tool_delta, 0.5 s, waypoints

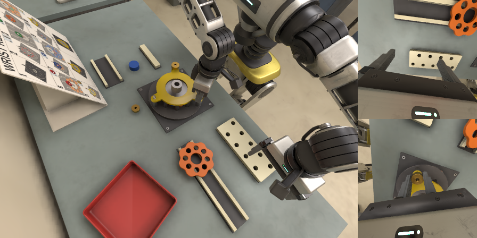R 115 483 340, 0 100 0, -41 0 -91, 29. L 271 450 81, 0 100 0, -45 0 89, 110. Base. Camera 566, 7 89 45, 100 -8 0

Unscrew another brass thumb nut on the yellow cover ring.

R499501500500500384472 L500500500 B500500500
